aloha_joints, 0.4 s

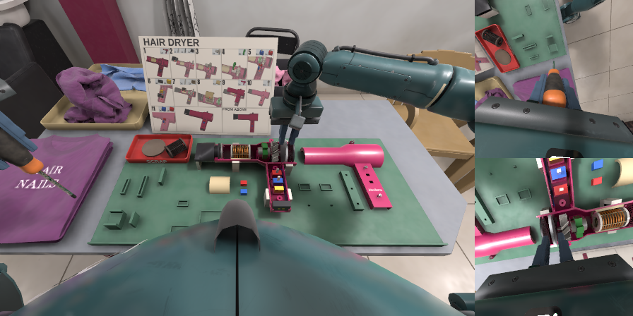R joints 85 34 -90 95 85 -88 60, 480 -134 117, 0 -1 -100, -1 100 -1, 17. L joints 109 84 -81 130 111 -110 110, 295 331 284, 1 0 -100, -86 50 -1, 29. Torso joints 407. Base. Head 0 52. Camera 105 0 508, 62 0 -78, 0 -100 0
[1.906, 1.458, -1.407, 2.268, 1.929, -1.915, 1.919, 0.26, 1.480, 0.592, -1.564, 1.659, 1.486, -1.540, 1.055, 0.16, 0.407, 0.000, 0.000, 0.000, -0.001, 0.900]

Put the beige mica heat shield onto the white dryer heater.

[1.905, 1.458, -1.408, 2.270, 1.927, -1.913, 1.919, 0.00, 1.504, 0.532, -1.579, 1.685, 1.501, -1.540, 0.864, 0.58, 0.408, 0.000, 0.000, 0.000, -0.001, 0.900]
